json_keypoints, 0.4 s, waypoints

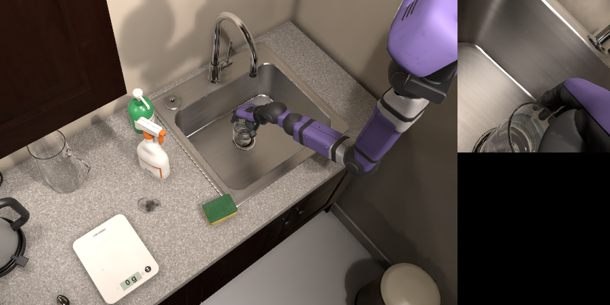R -110 -405 815, 0 0 -100, -30 -95 0, 77, tips 15 1 122, 22 96 121, 4 90 123, -13 91 119, -28 90 104. Base. Camera 747 -87 2180, -47 -20 -86, -48 87 6
{"arm": {"points": [-110.6, -405.3, 935.2, -95.8, -358.8, 815.3, -125.0, -451.5, 815.1], "thumb": [14.9, 0.9, 122.3], "index": [21.5, 96.0, 121.3], "middle": [4.0, 90.2, 123.4], "ring": [-12.5, 90.5, 119.3], "little": [-27.7, 89.9, 103.9]}, "base": [0.0, 0.0, 0.000]}

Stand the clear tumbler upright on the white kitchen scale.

{"arm": {"points": [-110.6, -405.2, 935.1, -98.8, -368.0, 815.2, -122.1, -442.1, 815.1], "thumb": [18.0, 46.8, 113.4], "index": [20.3, 71.0, 123.1], "middle": [3.9, 80.0, 122.5], "ring": [-12.5, 89.5, 119.3], "little": [-27.7, 90.3, 103.5]}, "base": [0.3, 0.6, 0.000]}
